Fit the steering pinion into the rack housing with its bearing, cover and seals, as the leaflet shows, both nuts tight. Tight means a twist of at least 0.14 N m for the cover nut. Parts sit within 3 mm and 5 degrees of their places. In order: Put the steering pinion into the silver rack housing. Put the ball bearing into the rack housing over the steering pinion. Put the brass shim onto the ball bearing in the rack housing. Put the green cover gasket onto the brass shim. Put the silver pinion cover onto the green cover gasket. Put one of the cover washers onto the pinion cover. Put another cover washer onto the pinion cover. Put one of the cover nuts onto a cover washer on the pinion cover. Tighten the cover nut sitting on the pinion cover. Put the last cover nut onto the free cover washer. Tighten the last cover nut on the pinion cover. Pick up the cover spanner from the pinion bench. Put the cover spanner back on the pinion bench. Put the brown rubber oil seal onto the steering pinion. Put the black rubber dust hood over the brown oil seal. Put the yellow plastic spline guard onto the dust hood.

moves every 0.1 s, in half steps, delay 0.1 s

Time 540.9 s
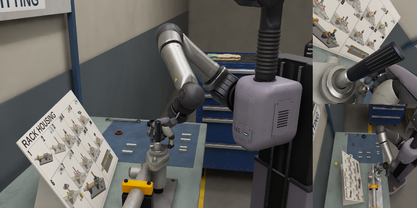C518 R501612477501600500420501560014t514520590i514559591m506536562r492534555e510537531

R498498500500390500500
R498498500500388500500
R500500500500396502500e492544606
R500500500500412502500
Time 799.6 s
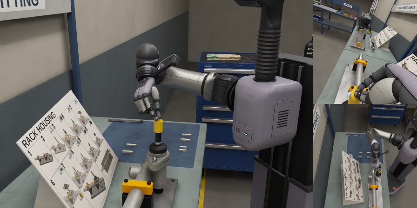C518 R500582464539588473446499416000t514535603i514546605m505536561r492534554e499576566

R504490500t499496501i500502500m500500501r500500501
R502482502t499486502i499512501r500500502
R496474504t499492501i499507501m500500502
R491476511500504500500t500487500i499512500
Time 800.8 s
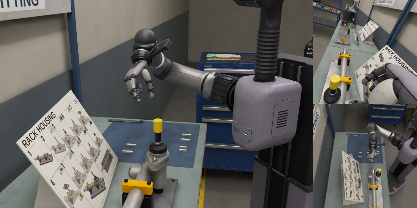C518 R491573483533588467429501430026t512513605i513567606m505536562r492534555e506574577

R484498589504530502500t500497500i500502500
R482500589504530500500t500491500i500509500
R482498589504530500500t500496500i500504500
R486498585504528502500t500493500i500507500
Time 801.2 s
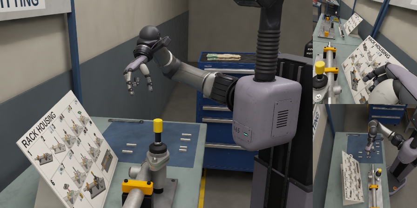C518 R487573499526589463417501445038t512505605i512574606m505536562r492534555e516576588

R491500581504528502500t500495500i500505500
R493498574502524502500
R492496564502520500500t500498500
R494498548502516500500
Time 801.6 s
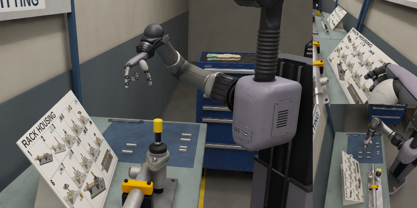C518 R484573514518590460409500460047t512499605i512581606m505536562r492534555e526579595

R495498532502512500500
hold
R500498504
hold
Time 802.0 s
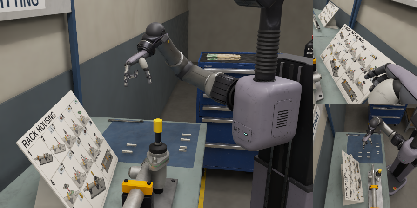C518 R483573520515590460406501466047t512498605i512581606m505536562r492534555e530581597

R500500498
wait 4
R500500498
hold
hold
R500500496
hold
hold
hold
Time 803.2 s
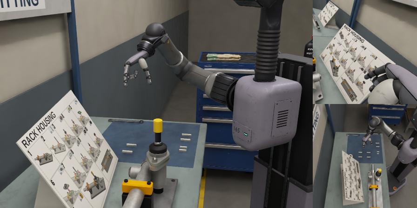C518 R483573520515590460406501466047t512498605i512581606m505536562r492534555e530581597

hold
hold
hold
hold
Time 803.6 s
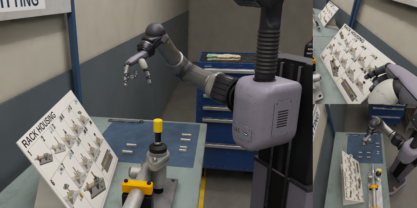C518 R483573520515590460406501466047t512498605i512581606m505536562r492534555e530581597

hold
hold
hold
hold
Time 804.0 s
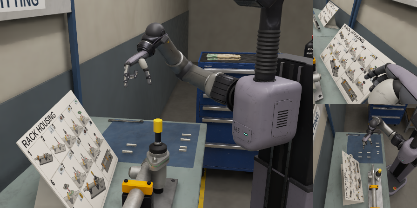C518 R483573520515590460406501466047t512498605i512581606m505536562r492534555e530581597

done
